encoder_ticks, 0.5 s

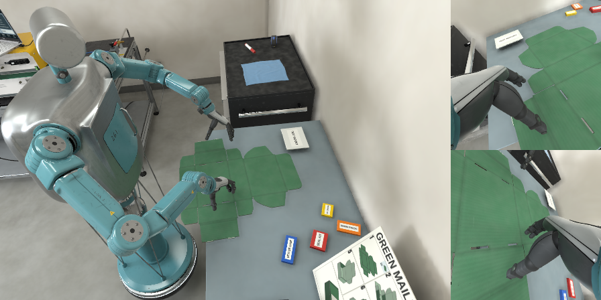R joints 50 38 -78 97 38 -47 13, 464 -117 51, 11 -14 -99, 63 77 -4, 90, tips 15 -6 124, 22 99 125, 4 99 125. L joints 36 51 -56 99 51 -51 57, 456 223 67, -19 -41 -89, -97 -9 24, 96, tips 15 12 123, 21 -106 124, 4 -106 126. Torso joints 434. Base. Camera 542 -791 988, -5 71 -70, 100 -3 -9
2617,2475,1165,3155,2478,1510,2197,90,15,-6,124,22,99,125,4,99,125,2460,2634,1407,3171,2632,1470,2699,96,15,12,123,21,-106,124,4,-106,126,434,0,0,2048

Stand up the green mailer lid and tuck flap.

2567,2410,1142,3225,2331,1493,2206,90,15,-6,124,21,99,126,4,99,125,2404,2570,1528,2901,3151,1606,2365,96,15,12,123,21,-106,124,4,-106,126,434,0,0,2048
